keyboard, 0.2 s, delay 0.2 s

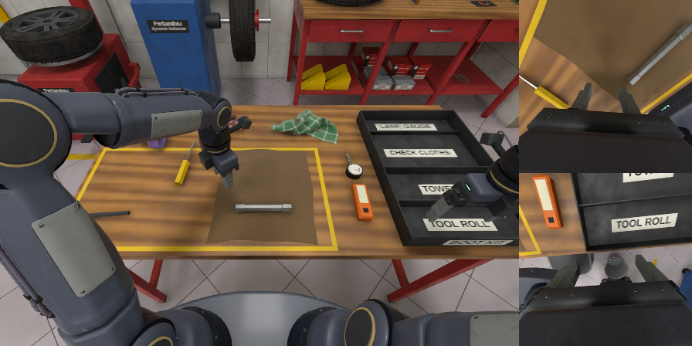R 431 466 247, 0 100 0, 100 0 0, 110. L -100 534 401, 0 100 0, 59 0 -81, 50. Base. Head 0 52. Camera 617, 0 79 61, 100 0 0

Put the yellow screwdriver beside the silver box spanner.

L> a21 w11 q7 z5
